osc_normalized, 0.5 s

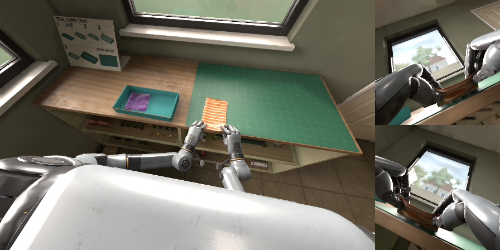R 453 -120 840, 83 35 -44, 46 0 89, 0, tips 16 38 124, 24 52 125, 6 52 125, -13 48 121. L 454 -18 840, 83 -34 -44, -47 0 -89, 0, tips 16 -36 124, 24 -50 125, 6 -49 125, -13 -48 121. Base. Head 10 60. Camera 116 12 1421, 49 9 -87, 17 -98 0

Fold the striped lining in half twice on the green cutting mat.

[0.084, -0.008, 0.098, -0.002, 0.239, 0.004, 1.00, 0.000, 0.000, 0.000, 0.000, 0.000, 0.000, 0.000, 0.000, 0.000, 0.000, 0.000, 0.000, 0.086, -0.003, 0.104, -0.004, 0.244, -0.002, 0.99, 0.000, 0.000, 0.000, 0.000, 0.000, 0.000, 0.000, 0.000, 0.000, 0.000, 0.000, 0.000, 0.000, 0.000, 0.000, 0.000, 0.000]
